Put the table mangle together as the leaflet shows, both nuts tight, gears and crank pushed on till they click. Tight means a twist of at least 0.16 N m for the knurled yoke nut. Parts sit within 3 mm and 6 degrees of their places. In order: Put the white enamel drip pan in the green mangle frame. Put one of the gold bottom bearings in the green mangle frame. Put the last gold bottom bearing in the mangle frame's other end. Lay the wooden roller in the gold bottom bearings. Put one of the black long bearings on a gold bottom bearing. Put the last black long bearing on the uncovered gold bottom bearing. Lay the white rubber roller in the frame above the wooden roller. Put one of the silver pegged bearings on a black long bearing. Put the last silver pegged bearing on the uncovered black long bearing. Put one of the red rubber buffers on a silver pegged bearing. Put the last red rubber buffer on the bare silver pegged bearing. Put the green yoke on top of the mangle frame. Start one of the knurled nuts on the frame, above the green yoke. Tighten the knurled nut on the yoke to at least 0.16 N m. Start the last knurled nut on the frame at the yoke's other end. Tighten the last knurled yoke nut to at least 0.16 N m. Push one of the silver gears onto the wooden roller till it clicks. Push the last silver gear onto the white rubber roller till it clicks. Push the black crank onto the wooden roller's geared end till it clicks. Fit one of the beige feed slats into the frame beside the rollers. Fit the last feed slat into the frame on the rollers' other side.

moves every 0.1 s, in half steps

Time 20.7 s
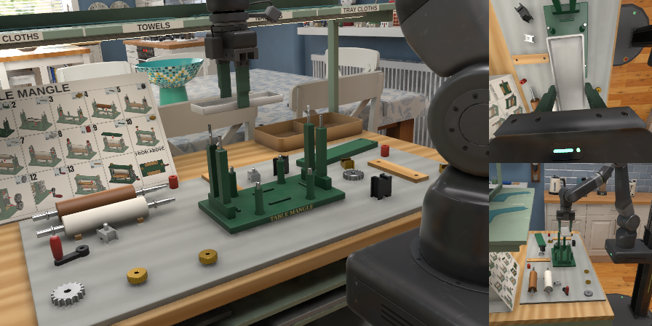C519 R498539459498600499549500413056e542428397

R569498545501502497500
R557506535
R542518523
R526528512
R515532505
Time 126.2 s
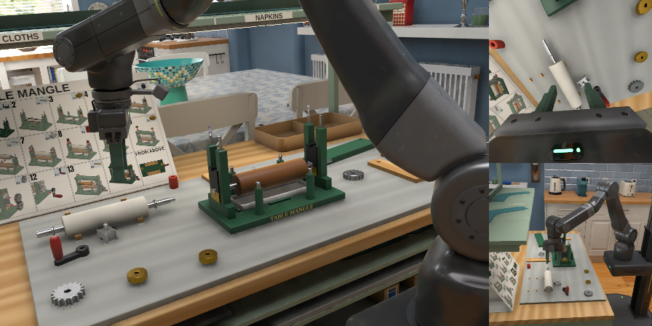C519 R440569452494600500520501402054e509470401

R471546515502464495504
R472542512502468495500
R476536511501472496500
R484524508501480497497
R491514505501488497500
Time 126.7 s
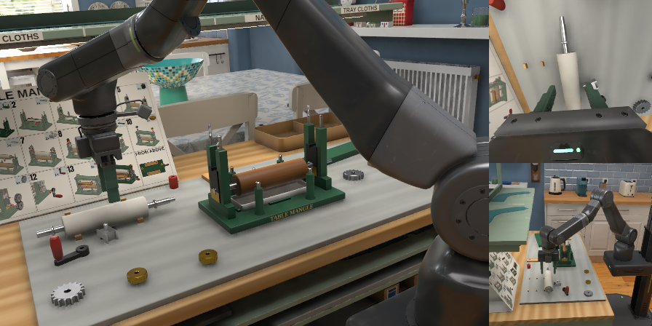C519 R432579455499600500546500411058e499480405

R496504501
hold
hold
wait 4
R504498501
hold
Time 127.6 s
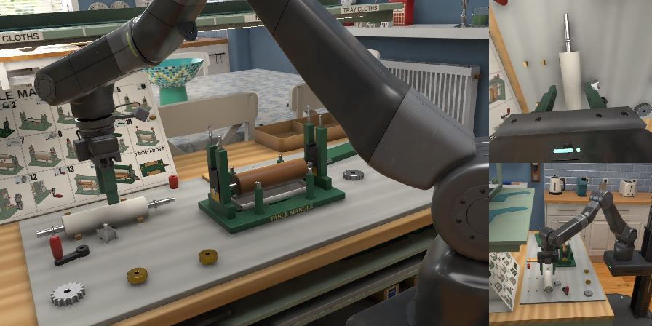C519 R432580455500600500548500412055e498481405

hold
hold
R502500499
R504506499
R503514497
R503520497
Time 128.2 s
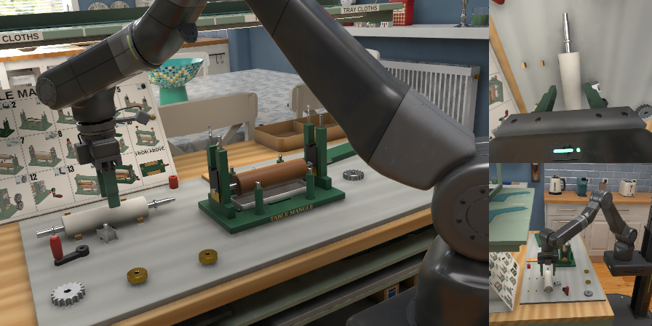C519 R432583455500600500548500412055e498481405

R501524497
R500528500
R501526497
R503522497
R503516497
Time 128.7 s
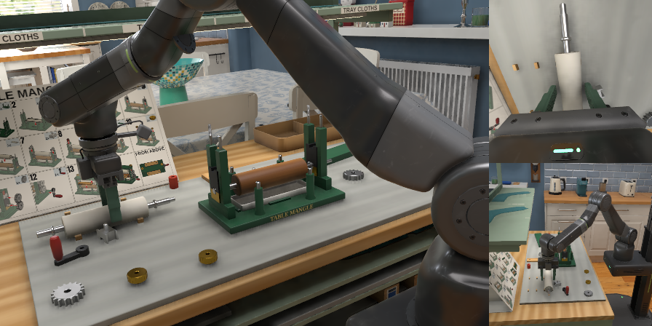C519 R432590455500600500548500412055e496484406

R502512499
hold
hold
hold
R502498499501500502460
R502498499501500502460
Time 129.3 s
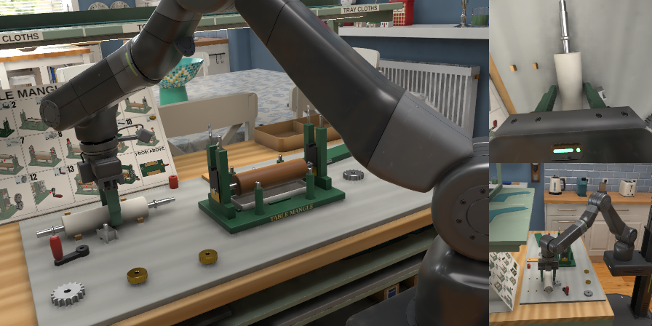C519 R432591455499600500548501412055e495485406

R504498499500500500460
hold
R502498499500500500460
R502498499500500500490
R502498499500500500490
R502498499500500500490
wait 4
R502494499
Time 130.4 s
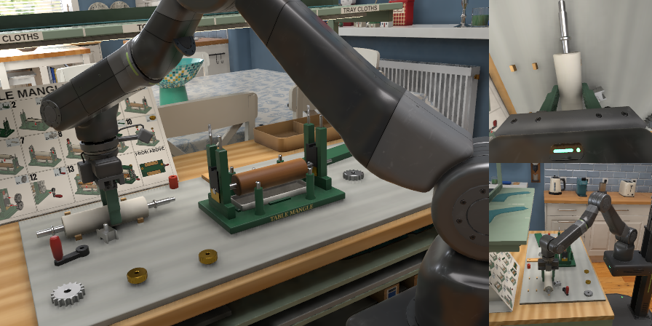C519 R432591455500600500548500412043e495485406

R502486499
R504472499
R506458498
R509442495
R512432491
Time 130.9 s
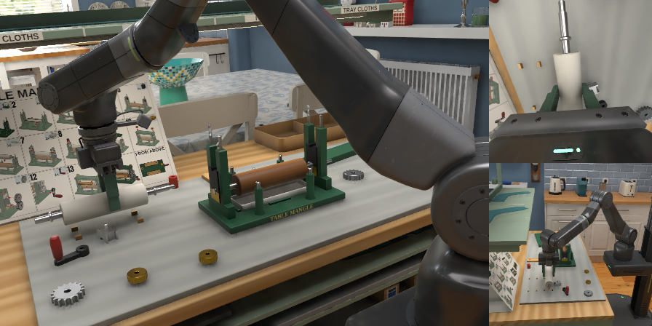C519 R433582454500600500548500412043e498481405

R514424484
R515420477
R518418474
R523418475
R523418475
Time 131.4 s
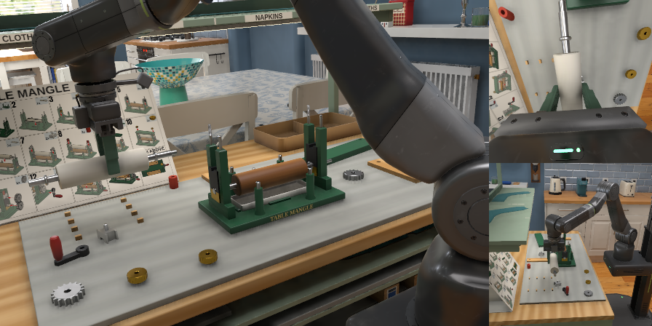C519 R438561448500600500548501412043e508470399

R520418474
R525424476
R537430480
R550442486
R559452493
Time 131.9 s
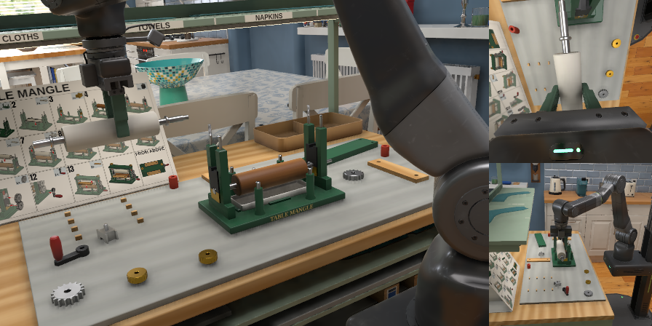C519 R447544443500600500548500412043e519461393

R570466500
R580476505
R583480511
R581482518
R581486524
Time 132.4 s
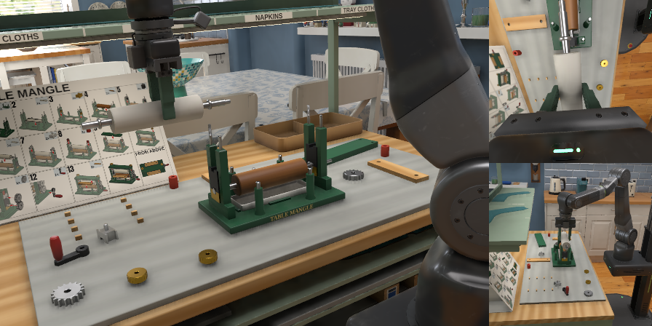C519 R467539446499600500548500412043e535453390

R579490531
R577494536
R575496537
R579496535
R581494537
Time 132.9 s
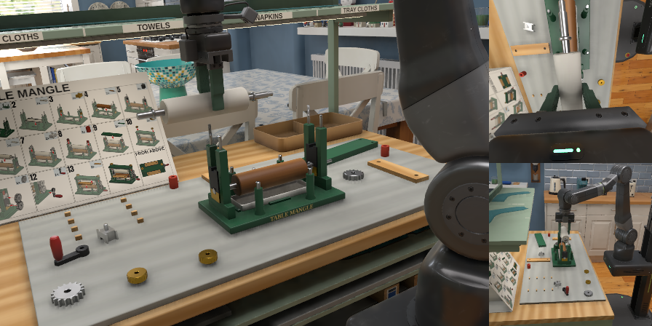C519 R488539456499600500548500412043e545450390

R579496535
R576498534
R575498532
R575498532
R563504528
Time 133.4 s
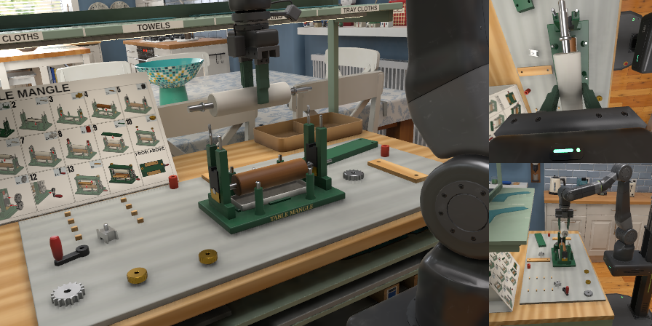C519 R508539465499600500548500412043e553449391

R549514523498500501500
R531526516
R519534510
R510538503
R504540501
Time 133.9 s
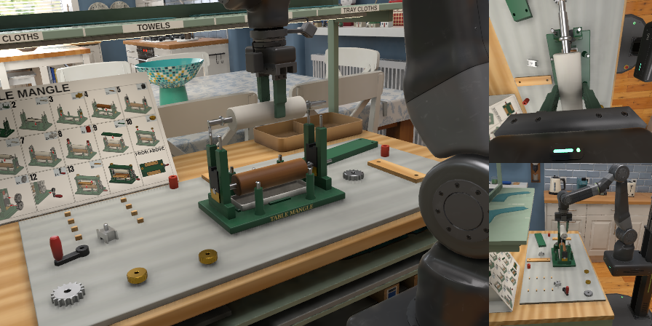C519 R514549469499600499548500412043e553450394

R504540499
R504538499
R501538497
R499538498
R499534496
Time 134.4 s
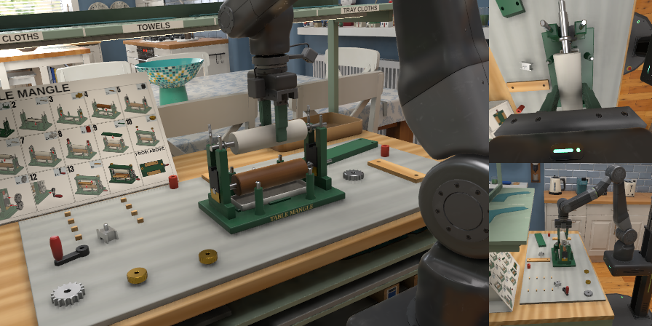C519 R515561469499600499548500412043e549451399

R501528496
R502518495
R503508497
R501500497
hold
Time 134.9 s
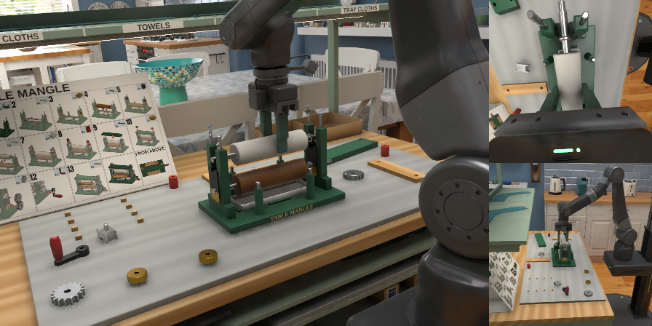C519 R515565469499600499548500412043e547452401

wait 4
R501496497
hold
hold
hold
R499496498
hold
R501500497
R501502497
R501504497
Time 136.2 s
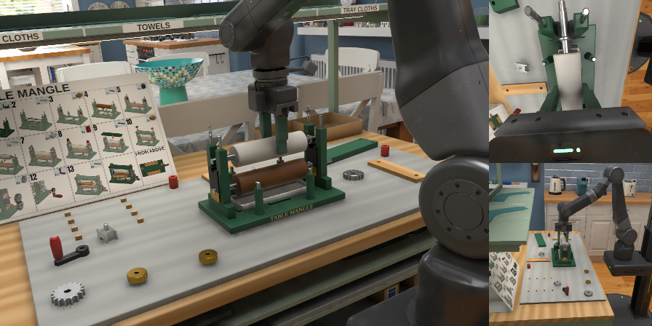C519 R514566468499600499548500412043e547452401

R501502496
R501502496
R501500496
R501500497
R501500497
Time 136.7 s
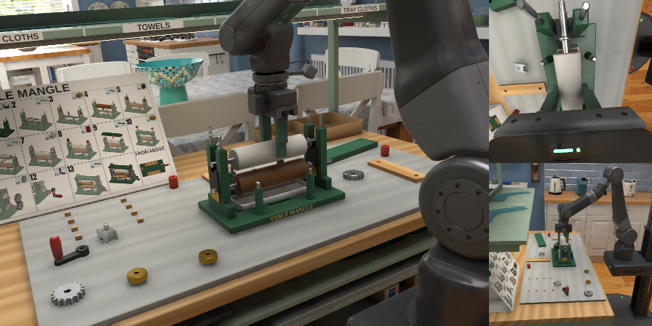C519 R514567468499600499548500412043e546453402

R501500497
R502500499
R502500499
R502500499
R502500499
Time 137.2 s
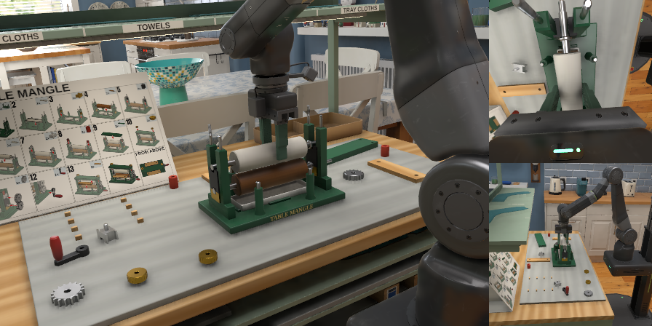C519 R514569468499600499548500412043e546453402

R500500500
R499500498
R501498496
R501500496
hold
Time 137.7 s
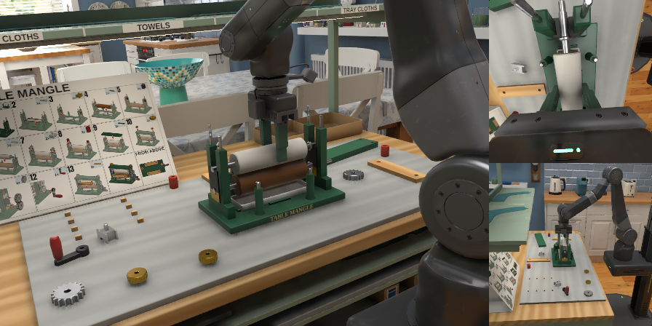C519 R514569468500600500548500412043e546453403

R499502498
R499504498
R502496499
R501496497
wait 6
R502498499
R502500499
hold
R502500499
hold
hold
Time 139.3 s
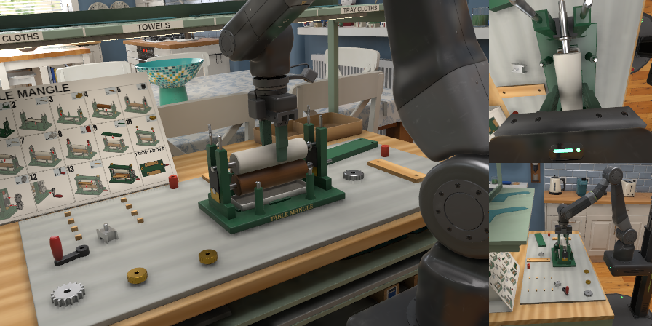C519 R514569468500600500548500412043e546453403

R502496499
hold
hold
hold
R499500498500500500517
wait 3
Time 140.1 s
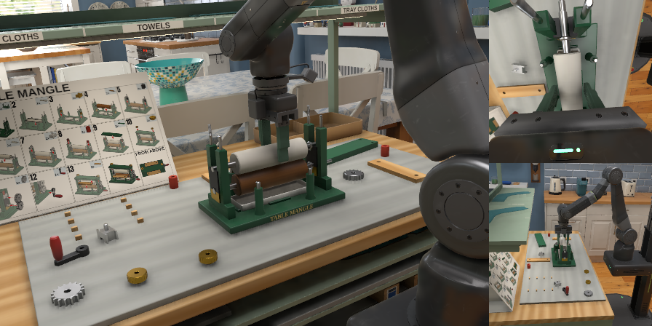C519 R514569468500600499548500412060e545453403

hold
hold
R501494497
R501488497501500502500
R502472499
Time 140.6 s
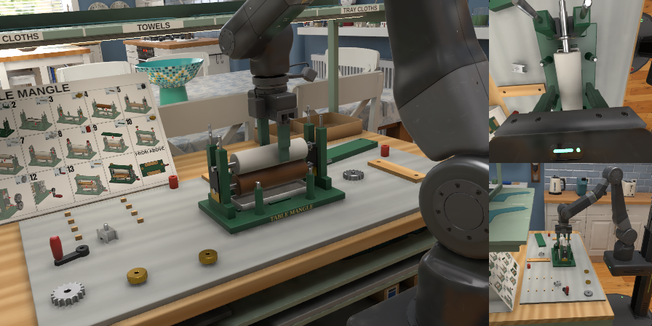C519 R514568468499600500548500412060e546453402

R500458500500500500503
R497444499500502500500
R492434496501504502495
R489432493499508503500
R481434490499512504489
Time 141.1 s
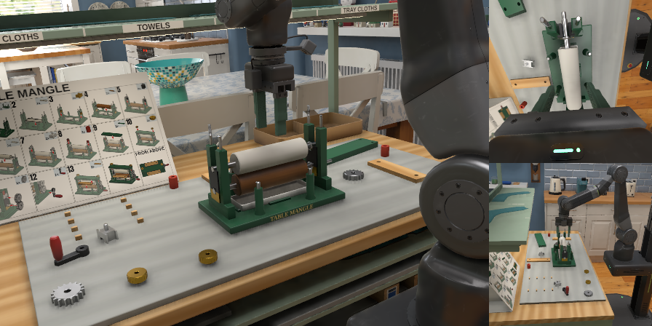C519 R513553468498600500545500411055e551450396

R469442484498518505500
R455452476496524508500
R438470469497530510500
R428484465499532509500
R423494464499534509500
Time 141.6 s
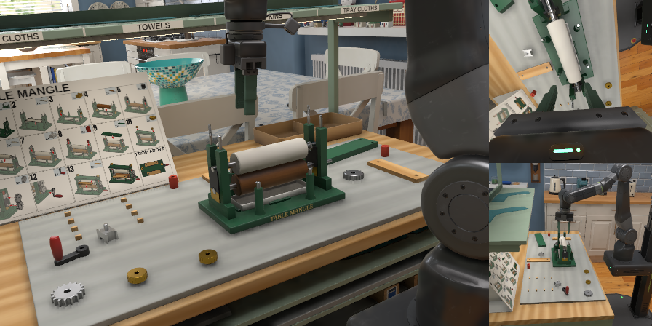C519 R499543461491600499523501403052e551449390

R421500465498534511500
R422502467498534511500
R423502470500536511503
R423508470500536511500
R425518470502534510497
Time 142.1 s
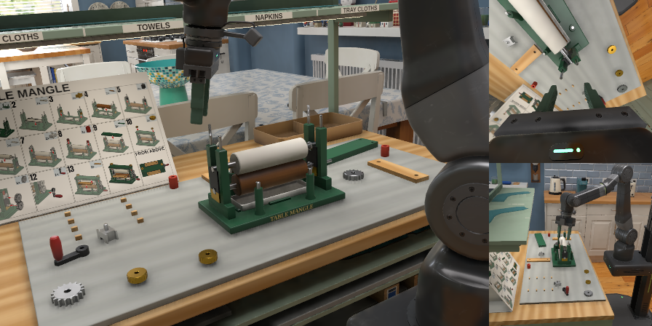C519 R478544452482598503490501401055e546450389

R429528475502534510500
R430534478502536510492
R430538478504536511500
R430540478504534511500
R433542480503532509500
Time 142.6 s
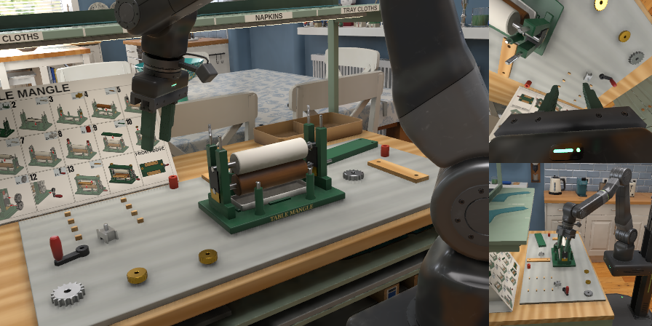C519 R458553446476596512458501409047e535453389

R436546481503532508500
R442552481502528506500
R449558482502524506497
R452564485502522506500
R457564486503520503500
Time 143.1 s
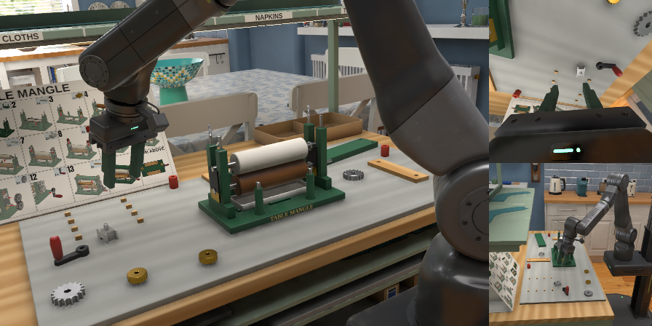C519 R442569441476595521436501423047e520460389

R462560488503516503500
R469550490501514504500
R478534493501510502500
R488518496501506502500
R497508497
